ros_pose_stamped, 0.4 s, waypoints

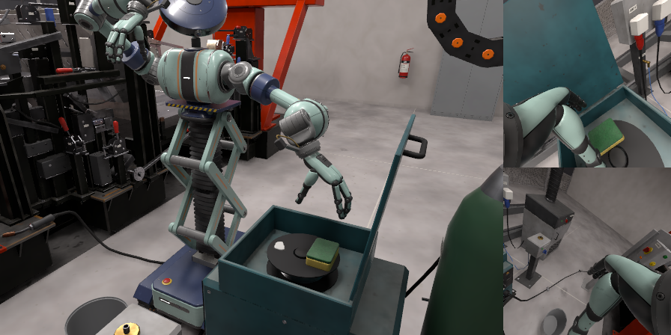R 451 47 1262, 0 0 -100, 100 0 0, 96, tips 15 -12 123, 21 106 124, 4 106 125, -13 107 122. L 501 696 930, 5 -6 -100, -6 -100 6, 96, tips 15 12 123, 21 -106 124, 4 -106 125, -13 -107 122. Camera 1276 902 1351, -82 -43 -37, -46 89 1
right_pose: {position: {x: 0.4510, y: 0.0474, z: 1.2620}, orientation: {x: 0.707, y: 0.707, z: 0.000, w: 0.001}}
right_gripper: {position: 0.0960}
right_thumb: {thumb_x: 0.0149, thumb_y: -0.0119, thumb_z: 0.1231}
right_index: {index_x: 0.0211, index_y: 0.1056, index_z: 0.1242}
right_middle: {middle_x: 0.0039, middle_y: 0.1062, middle_z: 0.1253}
right_ring: {ring_x: -0.0126, ring_y: 0.1067, ring_z: 0.1216}
left_pose: {position: {x: 0.5008, y: 0.6964, z: 0.9301}, orientation: {x: 0.999, y: -0.031, z: 0.026, w: 0.030}}
left_gripper: {position: 0.0960}
left_thumb: {thumb_x: 0.0150, thumb_y: 0.0120, thumb_z: 0.1231}
left_index: {index_x: 0.0211, index_y: -0.1057, index_z: 0.1242}
left_middle: {middle_x: 0.0040, middle_y: -0.1062, middle_z: 0.1253}
left_ring: {ring_x: -0.0125, ring_y: -0.1069, ring_z: 0.1215}

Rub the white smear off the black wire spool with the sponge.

right_pose: {position: {x: 0.4509, y: 0.0473, z: 1.2620}, orientation: {x: 0.707, y: 0.707, z: 0.000, w: 0.001}}
left_pose: {position: {x: 0.4973, y: 0.6995, z: 0.8921}, orientation: {x: 1.000, y: 0.012, z: 0.001, w: 0.004}}
left_index: {index_x: 0.0211, index_y: -0.1056, index_z: 0.1242}
